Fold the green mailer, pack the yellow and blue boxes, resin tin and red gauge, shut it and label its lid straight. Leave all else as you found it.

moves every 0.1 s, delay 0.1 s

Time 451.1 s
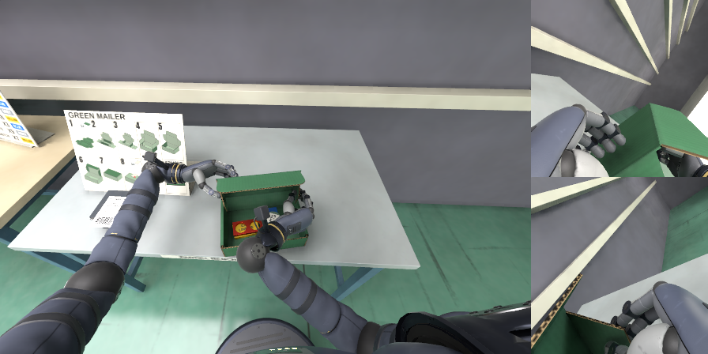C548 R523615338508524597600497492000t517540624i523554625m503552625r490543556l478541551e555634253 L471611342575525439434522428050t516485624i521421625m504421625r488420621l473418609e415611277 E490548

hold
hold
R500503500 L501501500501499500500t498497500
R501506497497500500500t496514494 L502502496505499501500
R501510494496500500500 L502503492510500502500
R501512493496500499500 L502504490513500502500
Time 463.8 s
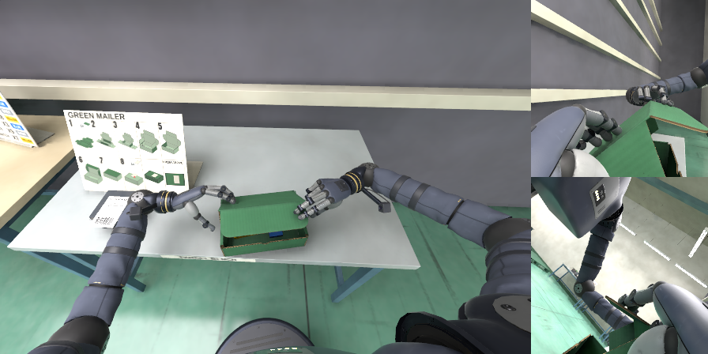C548 R529620324426562474451424458096t515488623i523605625m506606625r490540566l478539559e615587287 L468624327579551467440557445084t515503624i521404626m504404625r488404621l472404607e411623255 E490548

Ri500503499
Ri501500500
Ri500499500 Li500500499
L499496503501500501500t500508499i501493499m500492500r500491500l500493496
Rm501500500 L496490509t500509499i501491499m500490500r500490500
L497486515502501504500i500494500r500492500l500493497
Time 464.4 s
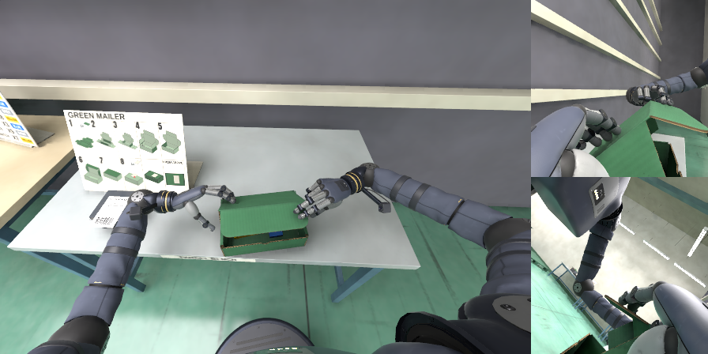C548 R529620324426562474451424459096t515488623i523606624m506606625r490540566l478539559e616587287 L468623328579552467439557445093t515508624i521400625m504399625r488398622l473402606e411622256 E490548

L500486518505503508500i500497499l499494497
L504488517507504511500
L508490515508504513500
L510492514509504515500
Rm500499501 L510493514509504515500
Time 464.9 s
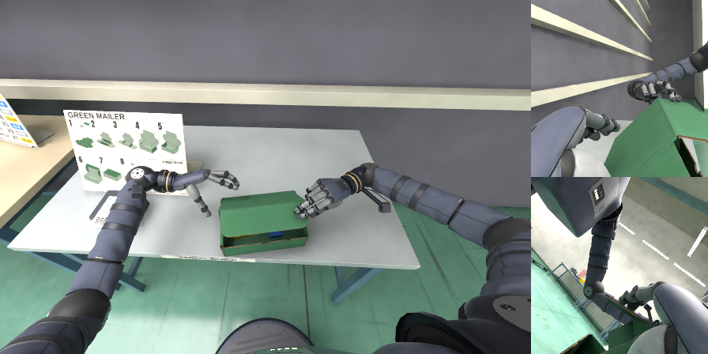C548 R529620324426562474451424459096t515488623i523606624m507607625r490540566l478539559e616587287 L469617337566569469426550455096t515512623i521398626m504394625r488393622l472396602e409614269 E490548

L510493514509503515500
Rm499499501 L510494514509503515500
L511494514509504515500
L512495514509504515500
Rm500498500 L517499515509504515500
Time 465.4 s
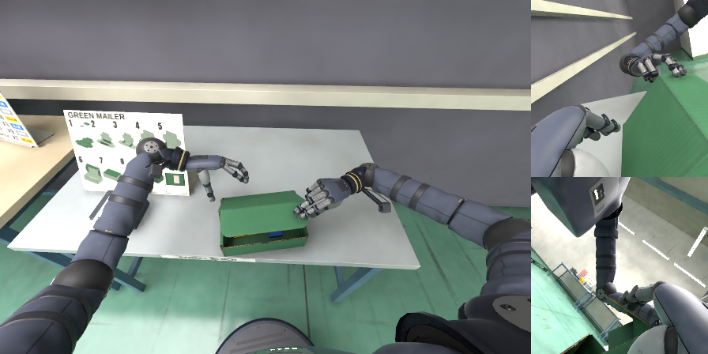C548 R529620324426562474451423459096t515488623i523606624m506607626r490540566l478539559e616587287 L474615345541589479411533469096t515512623i521399626m504394625r488393622l472396602e411605281 E490548

L524505516509504515500
L532510518509504514500
Rm500499500 L538514519509504514500
L540517518509504514500
L538520516508504514500
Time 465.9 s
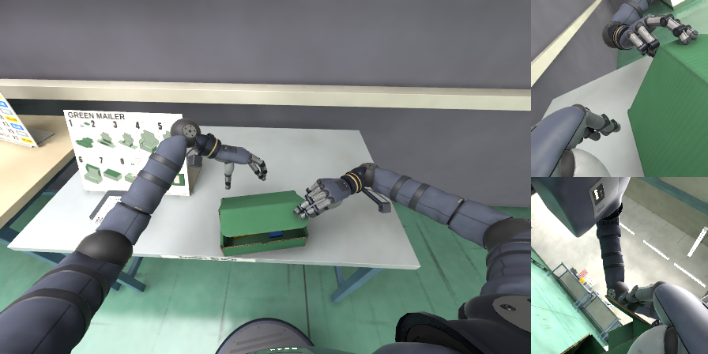C548 R529620324426562474451423459096t515488623i523606624m506607625r490540566l478539559e616587287 L489620355514599492403512480096t515512623i521399626m504394625r488393622l472396602e424598292 E490548

Rm500498500 L533527512507503510500
L527535505505502506500
R500500500 L519537499
Rm500498500 L512531496
L506520496
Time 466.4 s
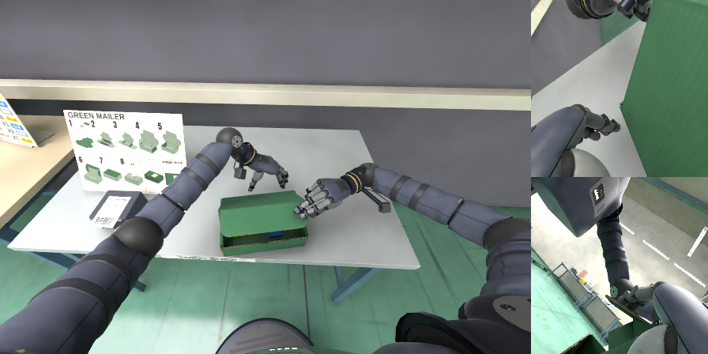C548 R529620324426562474451424459096t515488623i523606624m506607625r490540566l478539559e616587287 L503636359500600500401500484096t515512623i521399626m504394625r488393622l472396602e436599294 E490548

L502508497
L500502499
Li501495498
Li501494498
R500501500503500500500 Li501493498
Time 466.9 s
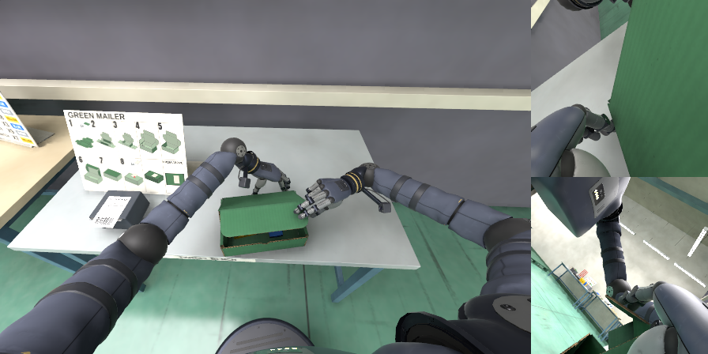C548 R529620324426562475451424458096t515488623i523606624m506607625r490540566l478539559e616587287 L504640358500600500401500484096t515512623i521396625m504394625r488393622l472396602e436600293 E490548

R500501501508500501500 Li501493498
R500501501512500502500
R500502501514500502500
R500503502515500502500i501499501
R499502503516500502500m501497501 Li500499500
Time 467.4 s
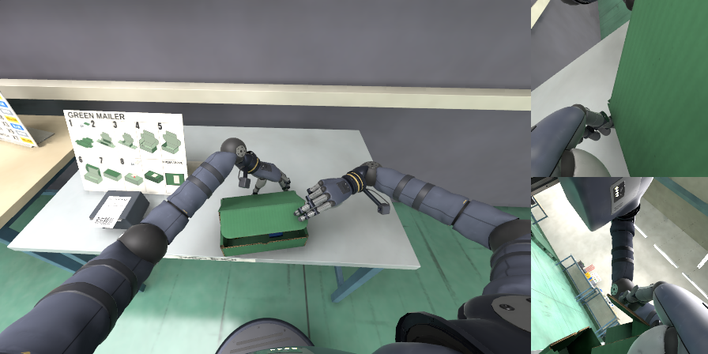C548 R529621325424564488453433443096t515488623i523607624m506607625r490540566l478539559e617586286 L504640358500600500401500484096t515512623i521393624m504394625r488393622l472396602e436600293 E490548

R499502502517499502500
R500502502516500502500i500498501
R500502502515500502500 Li501500500
R500502502514500501500i500497501m500498500
R499502502514500501500e505494497 Li501501500
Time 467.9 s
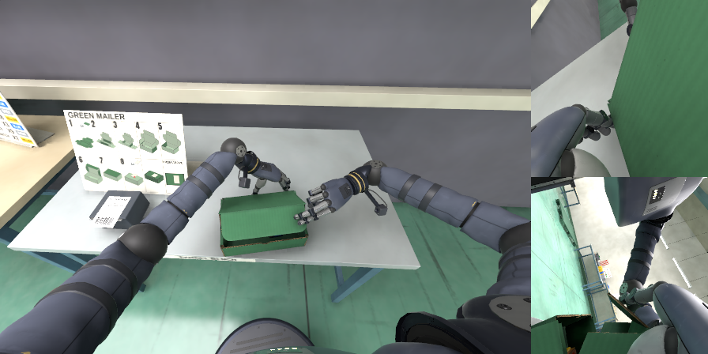C548 R529621327422562506455451425096t515488623i524606624m506606625r490540566l478539559e619585283 L504640358500600500401500484096t515512623i521393624m504394625r488393622l472396602e436600293 E490548

R500502503514500502500
R500502502510500501500 Li501500500
R500502501505500500500
Rm500500501 Li501500500
Rm500501500
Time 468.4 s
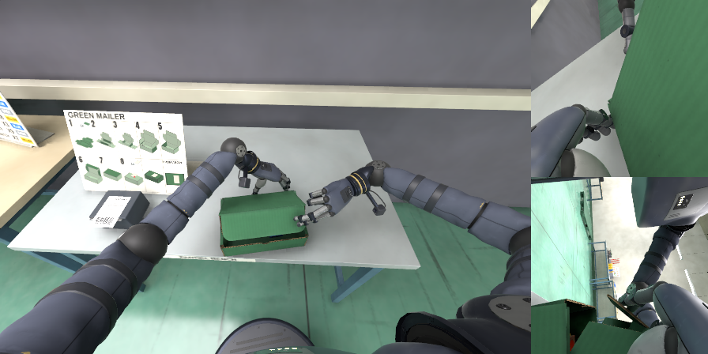C548 R529622328420559515456462419096t515488623i524605625m506606626r490540566l478539559e621583282 L504640358500600500401500484096t515512623i521394624m504394625r488393622l472396602e436600293 E490548

hold
R500501501503501500500
R500502502508501501500i501500500
R500502502512500502500
R499502503514500502500 Li500501500
R499503503514500501500 Li500503501
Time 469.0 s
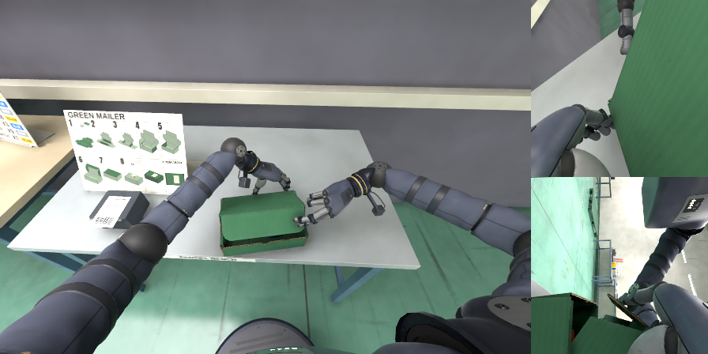C548 R529622329419555523457471415096t515488623i524606624m506607625r490540566l478539559e622582281 L504640358500600500401500484096t515512623i521395624m504394625r488393622l472396602e436600293 E490548

R500503503513500501500 Li500505501
R500503503512500501500 Li500506502
R499503503511500501500i500498501 Li500506502
R499503502510501501500 Li500506502
R500503502510501501500 Li501504501
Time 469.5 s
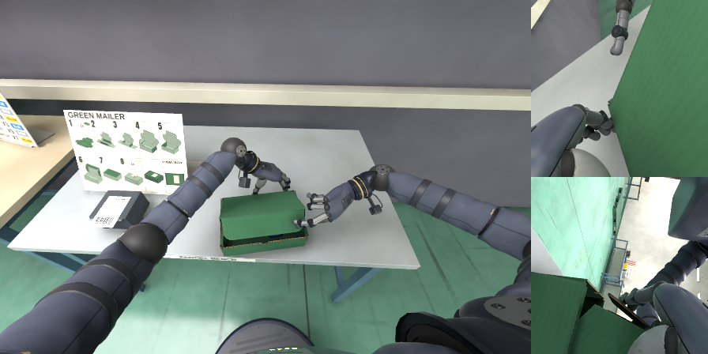C548 R529623331418545535457491410096t515488623i523608624m506607625r490540566l478539559e623582278 L504640358500600500401500484096t515512623i520402626m504394625r488393622l472396602e436600293 E490548

R500502502509500501500 Li501502500
Ri501496502m500498501 Li501500500
Ri501495502m500497501 Li501501500
Li501502501
Ri501495502
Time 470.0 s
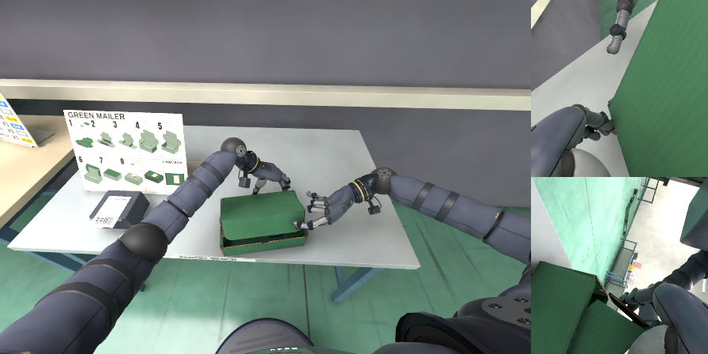C548 R529623331417542537458498409096t515488623i523607624m506607625r490540566l478539559e624582277 L504640358500600500401500484096t515512623i520403626m504394625r488393622l472396602e436600293 E490548

hold
R500502501501501500500 Li502500500
R500504500502501500500i502495502m501497500 Li502499499
R500506499503501500500
R500507499504501500500 Li501499500
